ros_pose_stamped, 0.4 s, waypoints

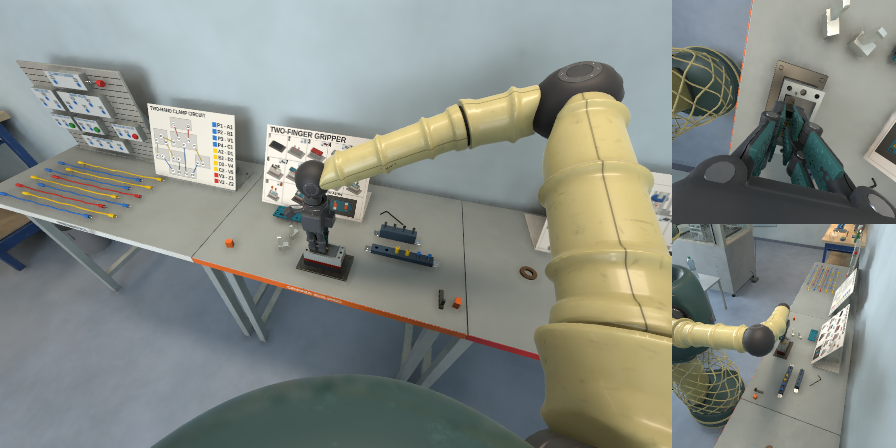R 639 -11 114, 0 -1 -100, 92 -40 0, 9. Base. Head -6 45. Camera 131 -9 706, 70 -7 -71, -11 -99 0
pose: {position: {x: 0.6393, y: -0.0111, z: 0.1143}, orientation: {x: 0.836, y: 0.549, z: -0.002, w: 0.003}}
gripper: {position: 0.0089}
base: {forward: 0.0000, left: 0.0000, turn_left: 0.000}
head: {pan: -0.106, tilt: 0.790}

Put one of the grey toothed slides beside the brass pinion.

pose: {position: {x: 0.6396, y: -0.0118, z: 0.1001}, orientation: {x: 0.836, y: 0.549, z: -0.001, w: 0.003}}
gripper: {position: 0.0004}
base: {forward: 0.0001, left: 0.0000, turn_left: 0.000}
